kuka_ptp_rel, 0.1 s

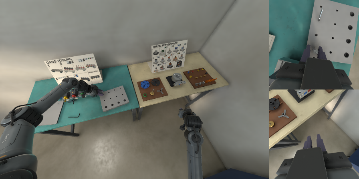R joints -3 12 -3 112 -2 -72 10, 531 -294 984, 61 -11 -79, -4 -99 11, 20. L joints 39 58 -52 67 -56 6 33, 537 427 916, 30 -40 -87, -80 -60 0, 28. Torso joints 558. Base. Head 15 60. Camera 225 17 1675, 49 13 -86, 26 -97 0

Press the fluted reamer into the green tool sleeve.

L: PTP_REL {A1 -0.01, A2 -0.06, A3 -0.02, A4 -0.06, A5 0.03, A6 -0.02, A7 -0.02}
